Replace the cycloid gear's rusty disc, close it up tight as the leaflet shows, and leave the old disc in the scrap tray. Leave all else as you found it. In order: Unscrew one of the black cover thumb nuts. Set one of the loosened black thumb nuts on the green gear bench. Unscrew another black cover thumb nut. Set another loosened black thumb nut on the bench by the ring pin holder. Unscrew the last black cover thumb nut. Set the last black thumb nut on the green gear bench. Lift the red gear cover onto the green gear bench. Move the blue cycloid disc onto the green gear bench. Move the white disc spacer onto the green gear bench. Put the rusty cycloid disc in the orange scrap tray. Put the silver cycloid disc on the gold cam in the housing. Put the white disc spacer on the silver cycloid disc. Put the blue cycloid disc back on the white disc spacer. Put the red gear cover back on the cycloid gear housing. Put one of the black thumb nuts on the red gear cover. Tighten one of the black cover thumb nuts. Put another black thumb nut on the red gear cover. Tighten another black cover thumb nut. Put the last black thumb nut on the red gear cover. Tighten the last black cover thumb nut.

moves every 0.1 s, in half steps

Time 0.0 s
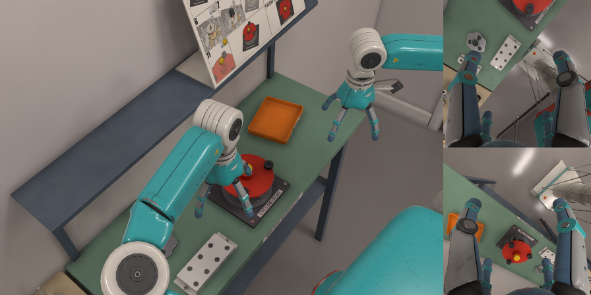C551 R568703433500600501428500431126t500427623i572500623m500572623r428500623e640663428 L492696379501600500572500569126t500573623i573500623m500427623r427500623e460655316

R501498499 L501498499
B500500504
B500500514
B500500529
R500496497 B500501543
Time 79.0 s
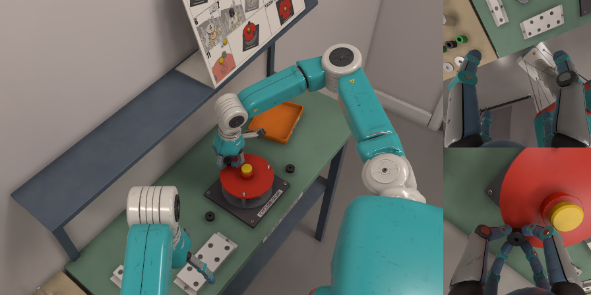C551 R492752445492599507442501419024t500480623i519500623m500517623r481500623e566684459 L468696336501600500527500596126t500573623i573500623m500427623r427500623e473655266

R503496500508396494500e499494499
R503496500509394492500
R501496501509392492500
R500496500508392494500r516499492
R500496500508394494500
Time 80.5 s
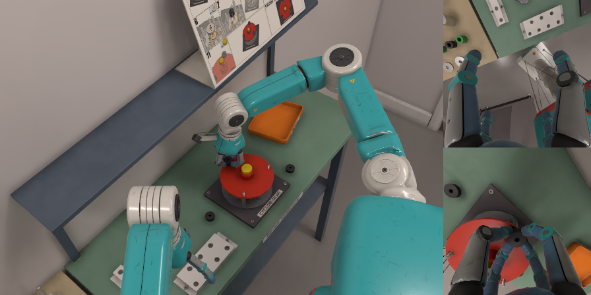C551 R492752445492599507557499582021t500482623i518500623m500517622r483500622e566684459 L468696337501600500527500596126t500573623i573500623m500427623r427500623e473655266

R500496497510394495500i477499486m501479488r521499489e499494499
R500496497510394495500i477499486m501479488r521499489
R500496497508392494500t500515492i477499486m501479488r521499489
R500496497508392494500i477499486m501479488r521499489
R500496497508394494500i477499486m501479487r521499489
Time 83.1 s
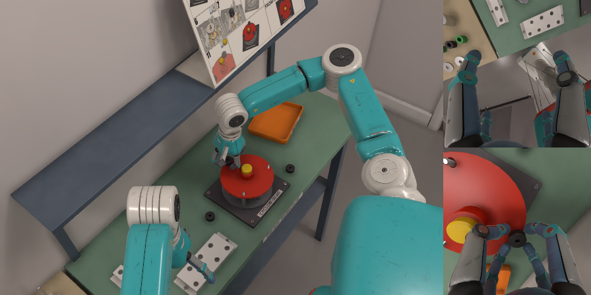C551 R492752445492599507459490591033t500477623i523500622m500523623r476500623e566684459 L468696337501600500527500596126t500573623i573500623m500427623r427500623e473655266

R500496500492606509500
R501498501492606509500
R503498500492606506500
R503498500492606506500
R501498499492606509500
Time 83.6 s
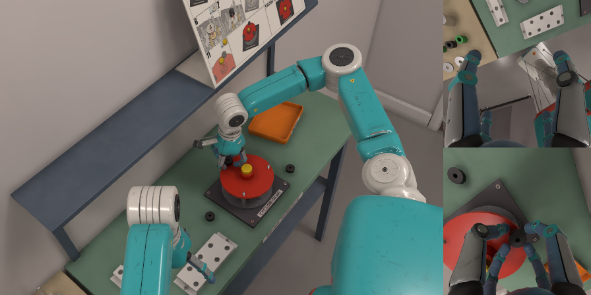C551 R492752445492599507556499583034t500476623i524500623m500524623r476500623e566684459 L468696336501600500527500596126t500573623i573500623m500427623r427500623e473655266

R501498499492606509500
R501498499492606506500e500498500
R501496499492606506500
R501496499491606508500
R503498500491604508500
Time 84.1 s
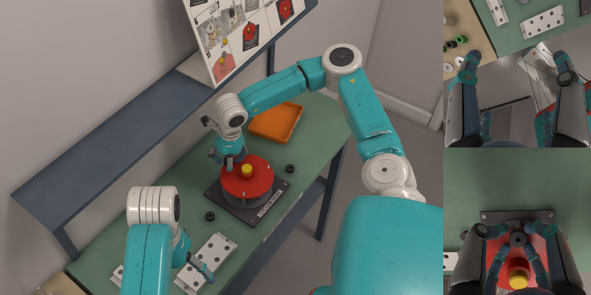C551 R492752445492599507600509497034t500476623i524500623m500524623r476500623e566684459 L468696336501600500527500596126t500573623i573500623m500427623r427500623e473655266

R503498500492606506500
R501498501492606506500e499494499
R500498500493606507500
R501496499493606507500
R503496500492606506500
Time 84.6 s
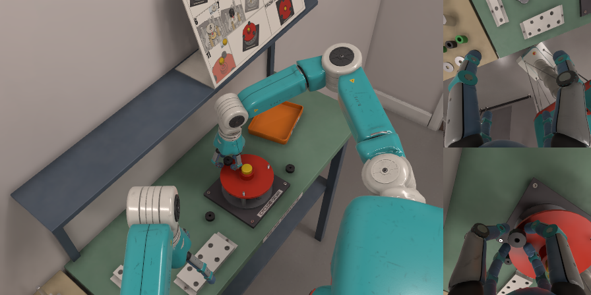C551 R492752445492599507549511414034t500476623i524500623m500523623r476500623e566684459 L468696336501600500527500596126t500573623i573500623m500427623r427500623e473655266

R503498500491606508500
R501498499492604509500
R501498499492606506500
R503498500492606506500e496496499
R503498500492606506500
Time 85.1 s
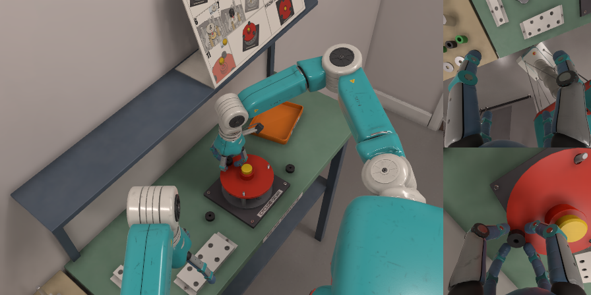C551 R492752445492599507453503412034t500476623i524500623m500523623r476500623e566684459 L468696337501600500527500596126t500573623i573500623m500427623r427500623e473655266

R500496500493598507500
R501498499495560506500i501500500
R501498499497520503500
R503496500500504500500
hold
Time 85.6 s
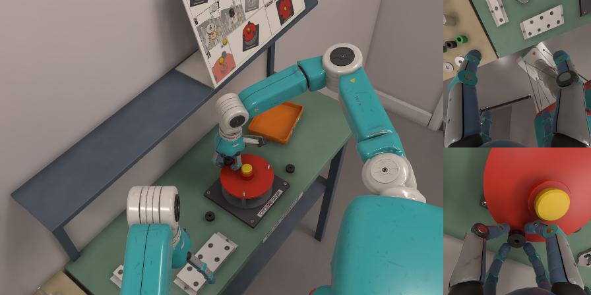C551 R492752445491599507418497443034t500476623i524500623m500523623r476500623e566684459 L468696336501600500527500596126t500573623i573500623m500427623r427500623e473655266

R501498499
Rt500504500i495500500m500496500r504500500
Rm500495500
R503496500500498500500t500504500i495500500m500495500r504500500
R503496500500496500500t500504500i494500500m500495500r505500500
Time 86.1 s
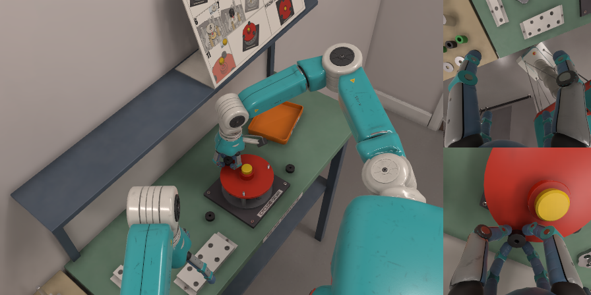C551 R492752445492599507418497443026t500480623i519500623m500520623r479500623e566684459 L468696336501600500527500596126t500573623i573500623m500427623r427500623e473655266

R500498500500494500500t500504500i494500500m500497500
R500498500500488500500t500505500i496500500m500500499r500500499
R501498499501476499500t500505498i491500496m500491496r508500497
R501498499504444496500t500511494i483500490m500482491r517500492
R500498500508412494500t500513493i480500488m500478489r521500490
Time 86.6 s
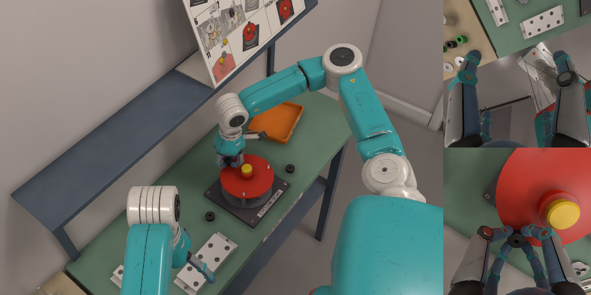C551 R492752445492599507441501419022t500482623i517500623m500518623r481500623e566684459 L468696337501600500527500596126t500573623i573500623m500427623r427500623e473655266

R500498500508396494500t500510494i484500491m500483492r517500492
R501496499508392494500e499494499
R501496499508394494500t500511494
R500496500509394492500i483500491
R501496499509392492500t500513494i482500490m500483491r518500491
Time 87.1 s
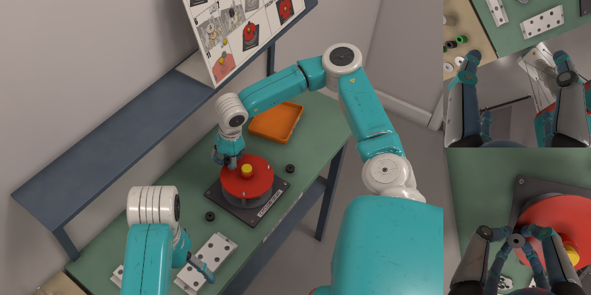C551 R492752445492599507537509408022t500482623i517500623m500517623r482500623e566684459 L468696337501600500527500596126t500573623i573500623m500427623r427500623e473655266

R501496499508392494500t500513493i480500489m500481490r519500490
R501496499508394494500t500515492i479500488m500480490r520500489
R501496499510394495500i478500487m500480489r521500489
R501496499510394495500e499494499
R501496499509392492500
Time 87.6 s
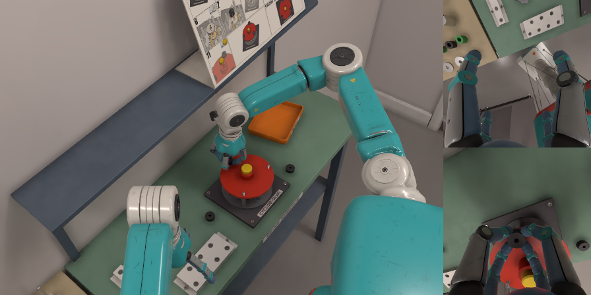C551 R492752445492599507598509483021t500482623i517500623m500517622r482500622e566684459 L468696337501600500527500596126t500573623i573500623m500427623r427500623e473655266

R501496499509392492500
R501496499508392494500
R503496497510392495500
R503496497510394495500i477499486r519499490
R503496497509394492500
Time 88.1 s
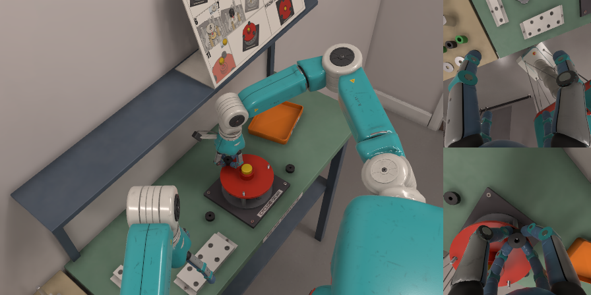C551 R492752445492599507566500575021t500482623i517500623m500517622r483500622e566684459 L468696337501600500527500596126t500573623i573500623m500427623r427500623e473655266

R503496497509394492500
R503496497508394494500e499492499
R504496498508394494500
R504496498508394494500
R504496498508392494500
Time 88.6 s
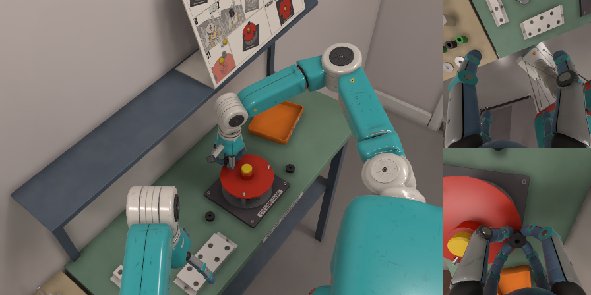C551 R492752445492599507471491595021t500483622i517500623m500518623r482500622e566683459 L468696337501600500527500596126t500573623i573500623m500427623r427500623e473655266

R503496500508392494500i476499486m500478488r519499491
R503496500511394494500
R503496500511394494500
R503496500508394494500
R503496500508394494500i477499486r520499490e503496500
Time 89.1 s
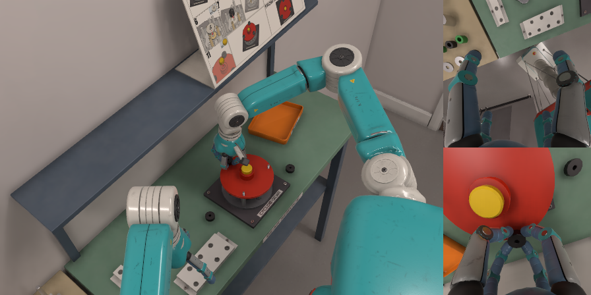C551 R492752445492599507406490534021t500483622i516500623m500518623r482500622e566684459 L468696336501600500527500596126t500573623i573500623m500427623r427500623e473655266

R503496500508402494500
R503496500505438497500
R501496501501478499500r521499489
hold
hold
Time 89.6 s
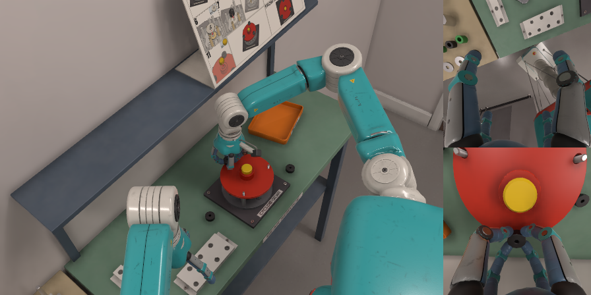C551 R492752445492599506401493487021t500483622i516500623m500518623r481500623e566684459 L468696336501600500527500596126t500573623i573500623m500427623r427500623e473655266

R503496500501502501500t500511494i483499490m500483491r516499492
R503496500501506501500t500504499i494500498m500494498r506500498
R501496501499516501500t500499500i501500500m500501500r499500500
R503496500497532503500t500498500i502500500m500502500r498500500
R503498500496564504500t500497500i503500500m500503500r497500500
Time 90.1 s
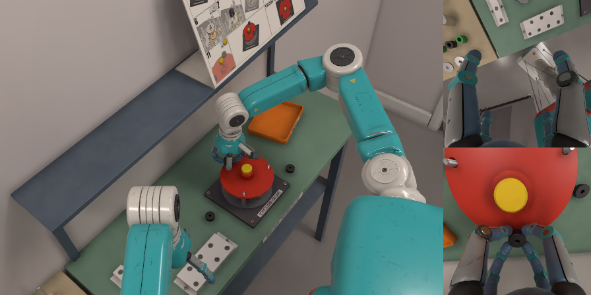C551 R492752445492599507400492500025t500481623i519500624m500520624r480500623e566684459 L468696336501600500527500596126t500573623i573500623m500427623r427500623e473655266

R500498500492594506500t500497500m500503500r497500500
R500498500491606508500e500498500
R503498500491608508500t500499500i503500500m500503500
R503496500493610507500t500499500m500502499
R501498499492608506500
